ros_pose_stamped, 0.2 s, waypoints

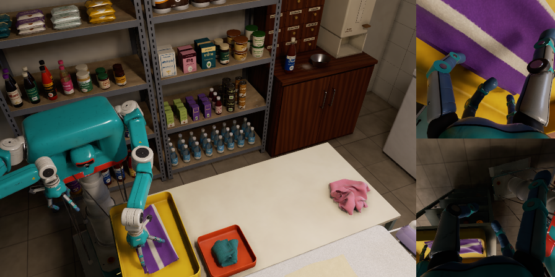R 303 -157 154, 0 0 -100, -53 85 0, 36, tips 0 -25 123, 92 0 112, 0 24 123, -96 0 109. L 603 65 34, -1 0 -100, 23 97 0, 69, tips 0 96 109, 52 0 123, 0 14 98, -73 0 123. Base. Camera 1453 -70 1307, -67 37 -64, 50 87 -2
right_pose: {position: {x: 0.3028, y: -0.1574, z: 0.1538}, orientation: {x: 0.274, y: -0.962, z: 0.000, w: 0.001}}
right_gripper: {position: 0.0361}
right_thumb: {thumb_x: 0.0000, thumb_y: -0.0253, thumb_z: 0.1233}
right_index: {index_x: 0.0922, index_y: 0.0000, index_z: 0.1121}
right_middle: {middle_x: 0.0000, middle_y: 0.0243, middle_z: 0.1232}
right_ring: {ring_x: -0.0963, ring_y: 0.0000, ring_z: 0.1085}
left_pose: {position: {x: 0.6028, y: 0.0649, z: 0.0343}, orientation: {x: -0.118, y: -0.993, z: 0.001, w: 0.004}}
left_gripper: {position: 0.0689}
left_thumb: {thumb_x: 0.0000, thumb_y: 0.0962, thumb_z: 0.1085}
left_index: {index_x: 0.0522, index_y: 0.0000, index_z: 0.1233}
left_middle: {middle_x: 0.0000, middle_y: 0.0139, middle_z: 0.0983}
left_ring: {ring_x: -0.0730, ring_y: 0.0000, ring_z: 0.1229}
base: {forward: 0.0000, left: 0.0000, turn_left: 0.000}

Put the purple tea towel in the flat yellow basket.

right_pose: {position: {x: 0.3032, y: -0.1569, z: 0.1536}, orientation: {x: 0.276, y: -0.961, z: 0.000, w: 0.001}}
right_gripper: {position: 0.0365}
right_thumb: {thumb_x: 0.0000, thumb_y: -0.0251, thumb_z: 0.1230}
right_index: {index_x: 0.0955, index_y: 0.0000, index_z: 0.1089}
right_middle: {middle_x: 0.0000, middle_y: 0.0251, middle_z: 0.1230}
right_ring: {ring_x: -0.0958, ring_y: 0.0000, ring_z: 0.1091}
left_pose: {position: {x: 0.6044, y: 0.0633, z: 0.0183}, orientation: {x: -0.118, y: -0.993, z: 0.001, w: 0.004}}
left_gripper: {position: 0.0696}
left_thumb: {thumb_x: 0.0000, thumb_y: 0.0962, thumb_z: 0.1079}
left_index: {index_x: 0.0522, index_y: 0.0000, index_z: 0.1236}
left_middle: {middle_x: 0.0000, middle_y: 0.0143, middle_z: 0.0985}
left_ring: {ring_x: -0.0729, ring_y: 0.0000, ring_z: 0.1230}
base: {forward: -0.0003, left: 0.0000, turn_left: 0.000}
